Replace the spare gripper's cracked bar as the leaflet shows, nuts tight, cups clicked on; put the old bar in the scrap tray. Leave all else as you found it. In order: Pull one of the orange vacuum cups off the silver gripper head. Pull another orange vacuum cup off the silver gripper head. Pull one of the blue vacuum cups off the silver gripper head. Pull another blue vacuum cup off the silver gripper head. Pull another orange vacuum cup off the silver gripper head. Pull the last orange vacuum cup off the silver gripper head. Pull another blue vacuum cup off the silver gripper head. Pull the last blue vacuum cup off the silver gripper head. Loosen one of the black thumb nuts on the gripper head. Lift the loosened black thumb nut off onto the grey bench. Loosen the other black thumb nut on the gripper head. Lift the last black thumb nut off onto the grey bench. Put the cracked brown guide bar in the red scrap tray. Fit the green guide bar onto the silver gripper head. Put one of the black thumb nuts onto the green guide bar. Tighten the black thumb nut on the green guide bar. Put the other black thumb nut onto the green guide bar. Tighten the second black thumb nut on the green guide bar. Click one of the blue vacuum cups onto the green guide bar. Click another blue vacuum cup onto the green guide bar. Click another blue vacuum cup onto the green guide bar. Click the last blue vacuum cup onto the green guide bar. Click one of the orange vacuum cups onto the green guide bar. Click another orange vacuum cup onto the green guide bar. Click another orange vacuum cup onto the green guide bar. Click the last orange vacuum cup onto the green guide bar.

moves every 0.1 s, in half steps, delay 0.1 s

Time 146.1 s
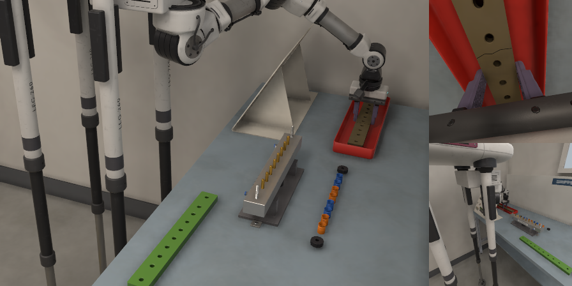C528 R625698650504599511407500537045e545593653

hold
hold
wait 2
R500500500
Re497510507
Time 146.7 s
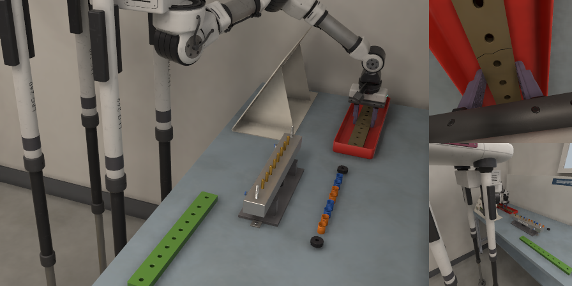C528 R625700650504599511407500537045e545595654

R500502502
R500504502e498516509
R500498500e500500500
Re503494495
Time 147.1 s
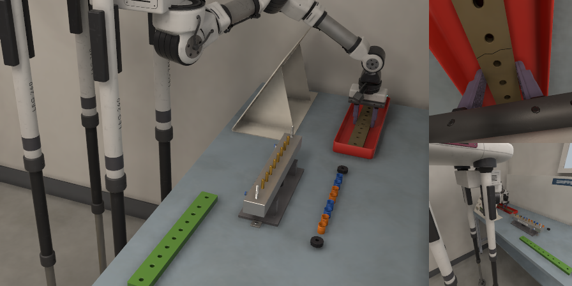C528 R625700650505599511407500538045e544597655

hold
hold
hold
hold
R500500500500500500514
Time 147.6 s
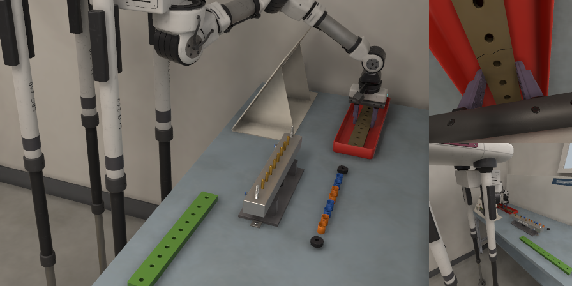C528 R625700650504599511407500538045e544597655

R500500500500498500508
hold
hold
hold
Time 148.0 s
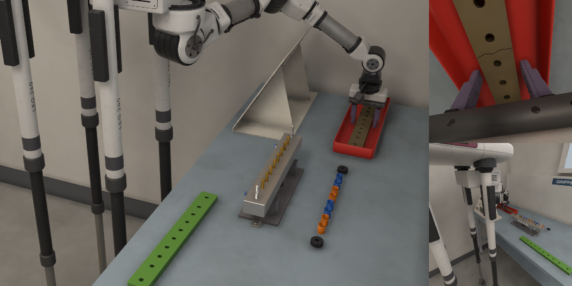C528 R625700650504599511407500537054e544597654

hold
R500496500
R498472500e488494511
R498444500e476496523
R500418502e470486525
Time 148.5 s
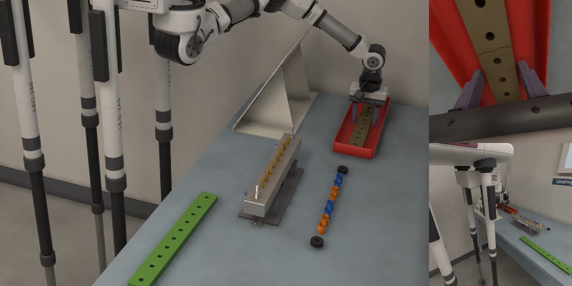C528 R625696650504599511407500537053e544596655

R500406500
R500404500
R500418498
R500450500
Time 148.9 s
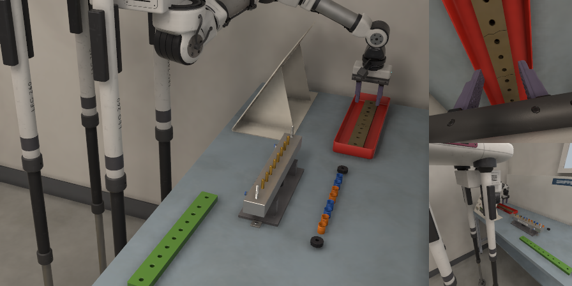C528 R625678650505599511407500537053e539590658

hold
R500498500
hold
hold
B498498500
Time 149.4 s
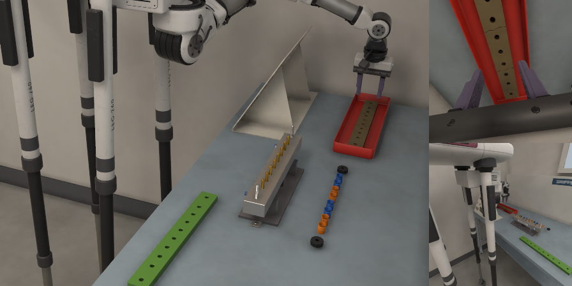C528 R625674650504599511407500537053e537587658

B494493500
B487485500
B480476501
B473469501
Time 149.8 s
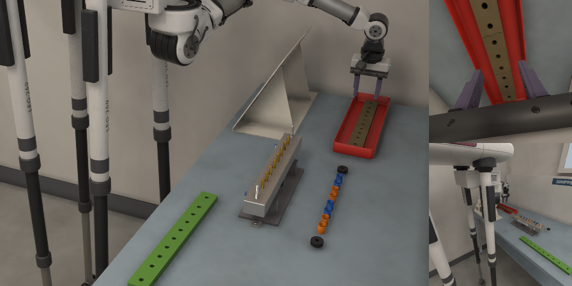C528 R621674648504599511407500537053e535587656

B468463501
B465460500
B464458501
B464459501
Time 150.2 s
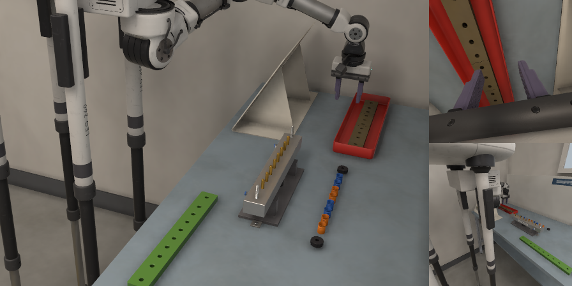C528 R603674639504599511407500537053e519587647

B465460501
B469464500
B474469500
B480477501
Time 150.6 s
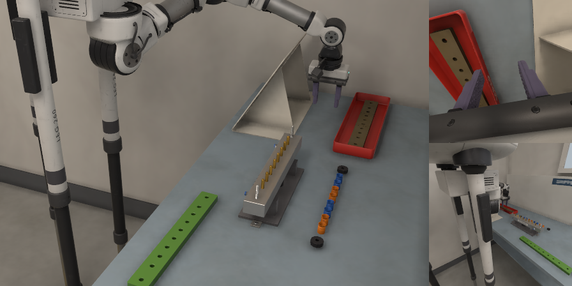C528 R585674629505599511407500536053e500587637

B486485501
B494493500
hold
hold
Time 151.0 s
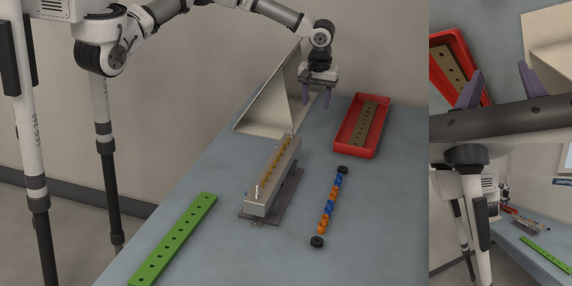C528 R579674626505599511407500536053e492587633

hold
hold
hold
hold
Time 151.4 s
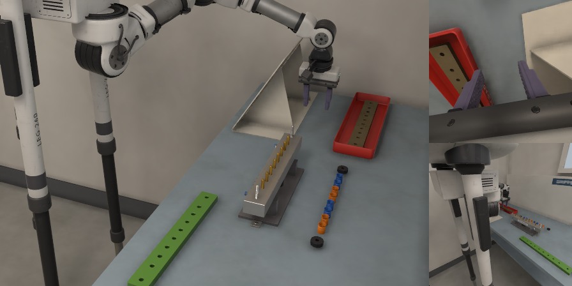C528 R579674626504599511407500536053e492587633

hold
hold
R494478489500500500511e491500508
R487458474e484494511
R475456446e477494517
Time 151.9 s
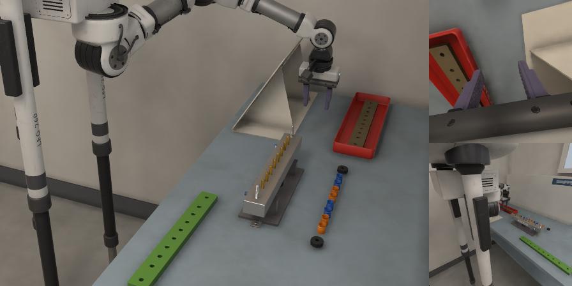C528 R579673625504599511407500536053e492587633

R462472422500502500500e479498517
R452490404500510500500e481506518
R447498401498524502500e484500511
R444500397498548502500e484494509
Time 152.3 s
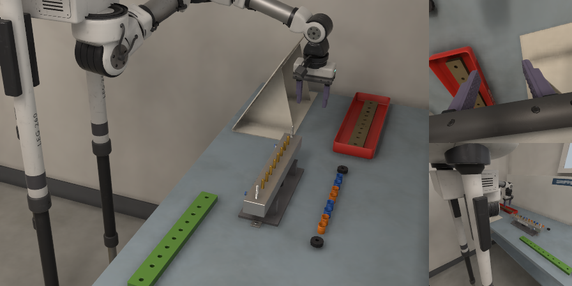C528 R572666612505599511408500539064e487586637

R441502398496570503500e485510515
R437502401496584503500e486528521
R435502403497588505500e491526516
R433500403499588504500
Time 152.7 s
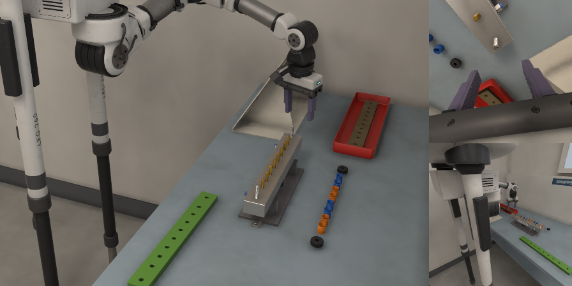C528 R560666591508599507432500573064e484588639

R432500404499588504500
R428500406499586504500
R428500408499586504500
R426502409501586504500
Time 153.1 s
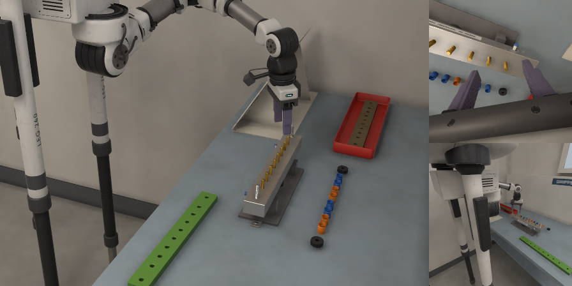C528 R546666573508600501486500599064e484590640

R426502409501586504500
R424502409501586506500
R424500409501586506500
R424500409501586504500
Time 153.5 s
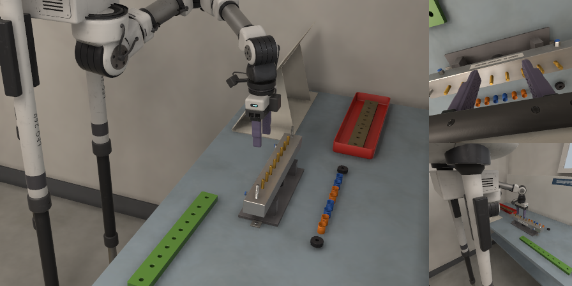C528 R531666555506600498545499589064e490590636

R425500411503586504500
R425500411503586504500e560514443
R425500411502588502500
R425502411502588502500
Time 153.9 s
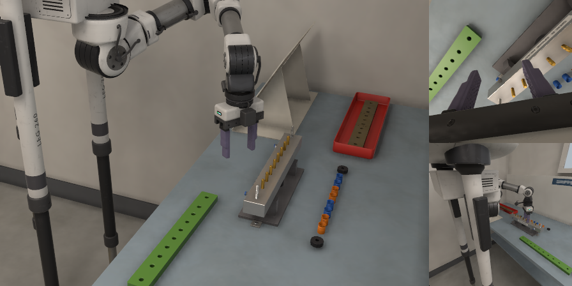C528 R516666537502600498588500548064e500592627

R427500411502586502500
R427500411504586501500
R427500411504582499500
R425504411502560500500
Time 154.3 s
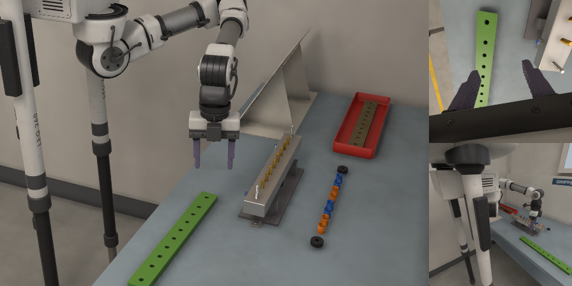C528 R501666520500600499599500490064e512593609

R427512413500534500500
R438534425
R451556441
R472566465
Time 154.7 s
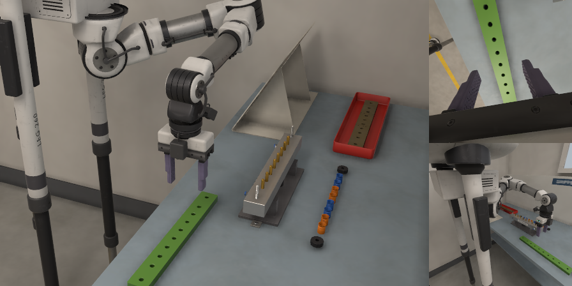C528 R486669503501600500592500461064e521594585

R487562484
R497540496
hold
R500502500
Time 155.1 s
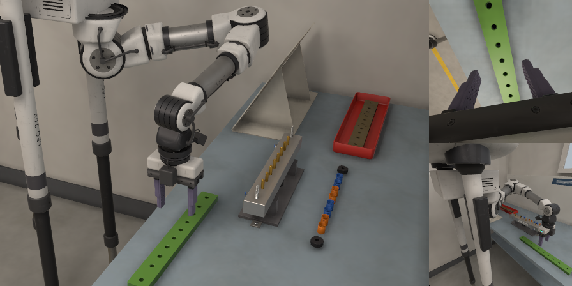C528 R482681499500600500592500461064e523600576

hold
hold
R503530504500502500500
R503560505
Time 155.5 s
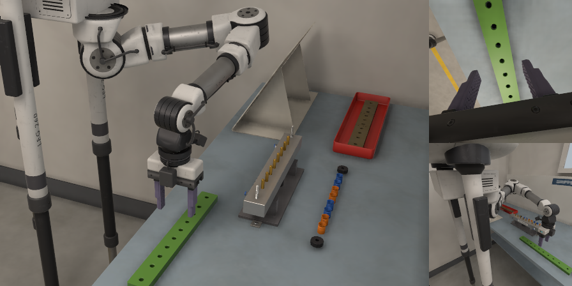C528 R482681499500600500592500461064e523600576

R503578505
R502574502
R500564502e505544497
R498548500
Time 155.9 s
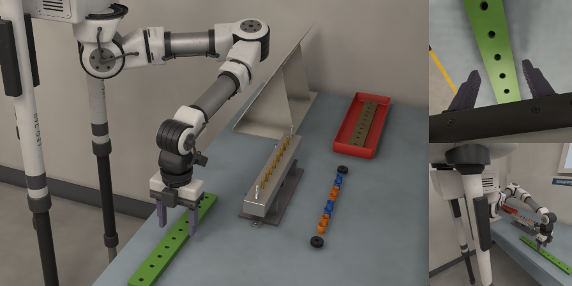C528 R483696500500600500592500461064e524607575

R500528500
hold
hold
hold
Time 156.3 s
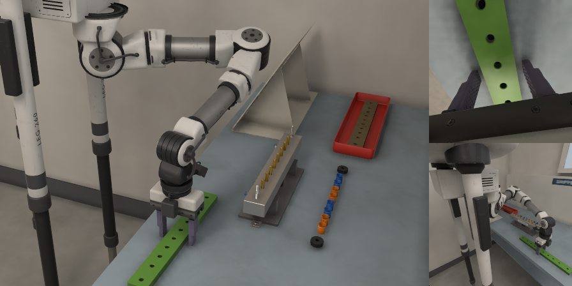C528 R483701500500600500592500461064e524612574

R500498500500500500460
R500500500500500500460
R500500500500500500460
hold
R500500500500500500460
R500500500500500500460
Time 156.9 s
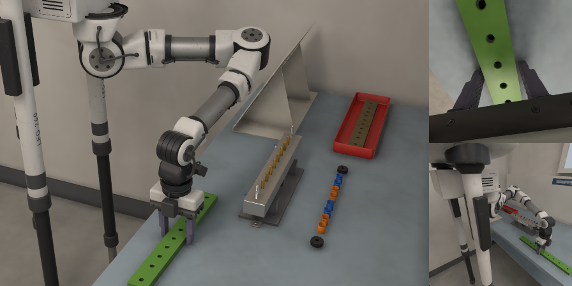C528 R483701500500600500592500461047e524612574

R500500500500500502490
R500500500500500502490
R500488500500500500490
R500466500
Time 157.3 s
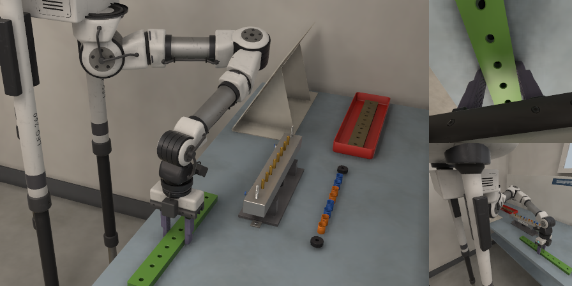C528 R483701500500600500592500461045e524612574

R500436500
R500410500
R503396505
R509390513
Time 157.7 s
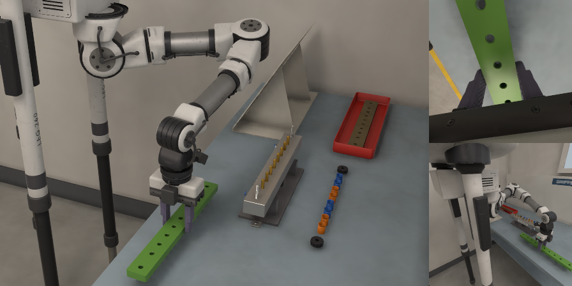C528 R483690500500600500592500461045e524606576

R524404530
R543426552
R560454574
R570478584
